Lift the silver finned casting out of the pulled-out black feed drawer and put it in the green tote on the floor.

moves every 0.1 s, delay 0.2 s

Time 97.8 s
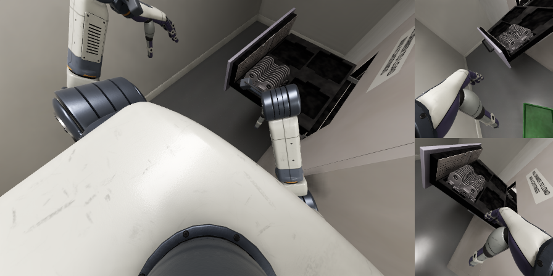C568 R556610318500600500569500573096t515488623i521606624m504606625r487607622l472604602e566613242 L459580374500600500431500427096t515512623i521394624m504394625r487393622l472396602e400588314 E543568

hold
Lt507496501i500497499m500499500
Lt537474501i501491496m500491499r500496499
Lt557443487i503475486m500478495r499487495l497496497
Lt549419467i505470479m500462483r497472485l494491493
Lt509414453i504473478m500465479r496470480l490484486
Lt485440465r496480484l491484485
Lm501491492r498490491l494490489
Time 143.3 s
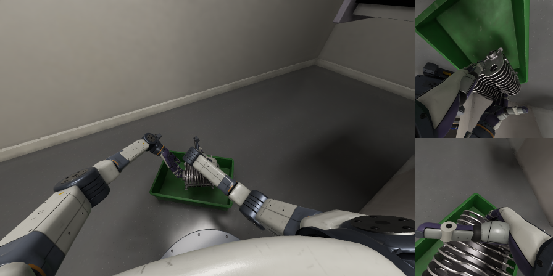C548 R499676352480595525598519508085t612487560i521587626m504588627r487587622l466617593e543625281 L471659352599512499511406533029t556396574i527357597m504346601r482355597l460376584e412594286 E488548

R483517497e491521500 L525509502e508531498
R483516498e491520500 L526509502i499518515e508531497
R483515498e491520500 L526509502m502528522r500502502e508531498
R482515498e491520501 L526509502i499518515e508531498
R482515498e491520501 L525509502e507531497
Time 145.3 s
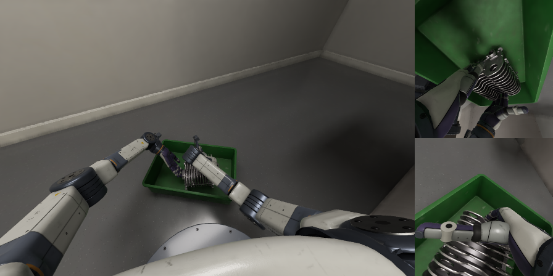C548 R499674352479595525598519508085t612487560i521587626m504588627r487587622l466617593e543625281 L471657352599512499511406533030t556396574i527356596m505345600r482354596l460376584e411594286 E488548

R483507498 L526500502m501530523r499504504
R483506498e492498502 L526500501
R483505498e494497504 L526499501r500504504
R482503498e495496505 L525498502
R482503498e494497505 L526497503
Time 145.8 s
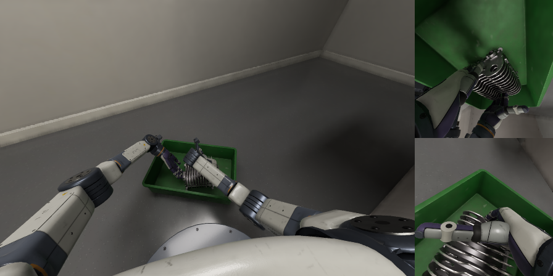C548 R499679352480595525598519508085t612487560i521587626m504588627r487587622l466617593e543625281 L471663352599512499511406533029t556396574i526357597m504347602r482356598l460376584e415595287 E488548

R482502498e493497504 L526497502m502528522
R482501498500500504500 L526497501
L526497500i503516514m504527521
Lm505526520
Li504515512m506525519r502501501
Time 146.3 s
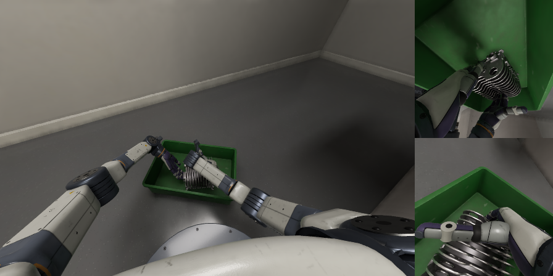C548 R499682353480595526598519507085t612487560i520586626m504587627r487587622l466617593e544624283 L470665353599513499512406533027t556396574i524359600m502349604r481357600l460376584e418596288 E488548

Li505514512m506524519
Lm507523518r502500500
Re494498503 L527495500i506512511
Re499495510 Li506512510m507522518
Re503492516 Lm508522517
Re504490518 Li506512511m508522517r500499500
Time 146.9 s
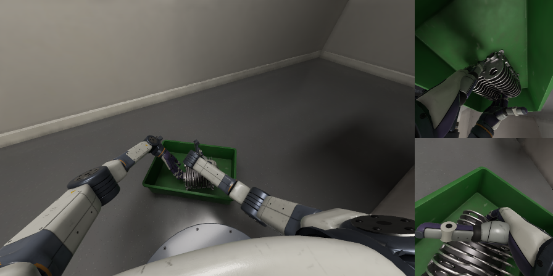C548 R499681353481595526598518507085t612487560i521586626m504587626r487587622l466617593e545624285 L471665353599514499513407534027t556396574i524359600m502348604r483357599l460376584e419595289 E488548

R483500497e503490517 L525495500i507511510m508521517
R485500497e502494510 L520495500i507511509m508521517r500499500
R488499498 L514495500r499499499
R491498498 L508495500i507510509m508521517r499500500
R494498498 L502494501i506509508m508520516r499498497
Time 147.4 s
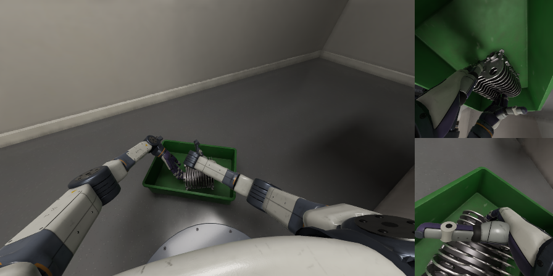C548 R500681353480595526598519508083t612487560i521585626m504586626r487585622l466617593e550620291 L470664353599512499511407534027t556396574i526359599m504348604r483356599l460376584e419596289 E488548

R497497498 L497493501i505507507m507518515r500498497
R500496498 L493492501i503507506m505517514
R506494499r501490498 L490490501i502507506r500499498
R510489501m500493498r500494499 L488486502i501503502m502514511
R510478501i500494499 L491475502i499500500m499514511
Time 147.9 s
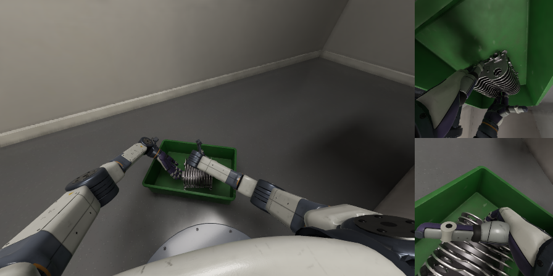C548 R502681352477594525597522508071t612487560i520573625m504573624r488572620l466617593e553621289 L465663353600505501504405532022t556396574i533366606m513352608r483356599l460376584e417596287 E488548

R507468501m500498499r500499500 L496466501i494492494m498511508
R504457500e509494510 L498456500i494491492m494496497
R502452501e507492512 L498451499i496493493m493486489
R502454501e504491513 L499453499i498496495m495485487
R500459501e509481523 L499458500i499497496m497490491
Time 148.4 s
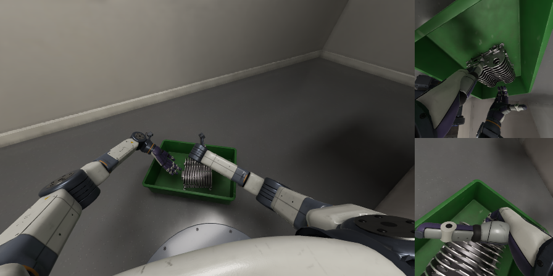C548 R505664352476594525597522508066t612487560i520567624m504568623r488568620l466617593e559619292 L462646353600501502500405531022t556396574i527360601m507358613r483358601l460376584e402591283 E488548

R499461502e521459545 L499461500m499494493
R501461502e526443555 L498460500i500497497
R503464501e521444547 L499462500m500498498
R503471499e512458530 L499469500
R501480500e506472519 L500479500
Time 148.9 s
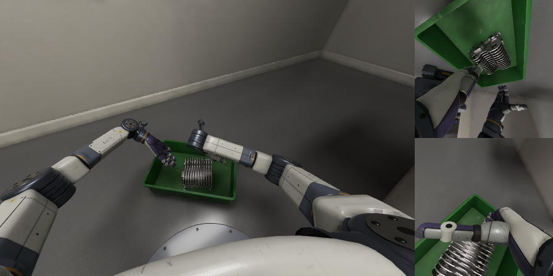C548 R505644353476594526597522508066t612487560i520567624m504568623r488568620l466617593e567601311 L461626353600501502500405531029t556396574i526358599m505347602r483358601l460376584e393584281 E488548

R501490500e503485509 L500489500i501498498
hold
Li500498497
Li500499499
Li500501501
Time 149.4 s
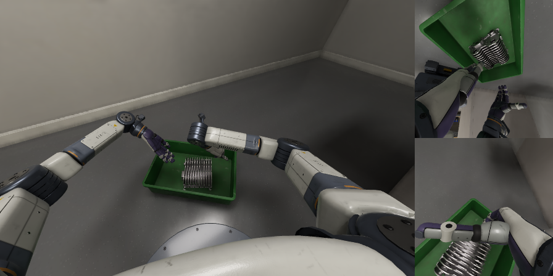C548 R505639352476594525597522508066t612487560i520567624m504568623r488568620l466617593e569593316 L461620353600500502500405531030t556396574i527355596m505347602r483358601l460376584e392582281 E488548

hold
Li500501501
hold
hold
hold
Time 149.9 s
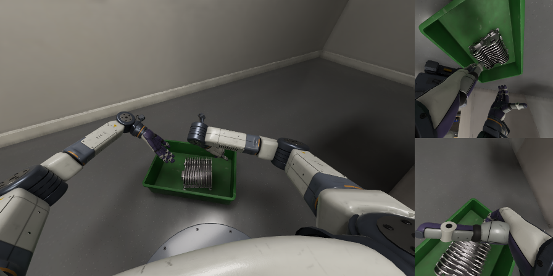C548 R505639353476594525597522508066t612487560i520567624m504568623r488568620l466617593e569593315 L461620353600500502500405531030t556396574i527356597m505347602r483358601l460376584e392582281 E488548

hold
hold
hold
hold
hold
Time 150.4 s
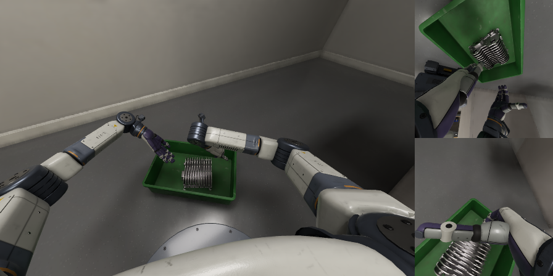C548 R505639353476594525597522508066t612487560i520567624m504568623r488568620l466617593e569593315 L461620353600500502500405531030t556396574i527356597m505347602r483358601l460376584e392582281 E488548

done
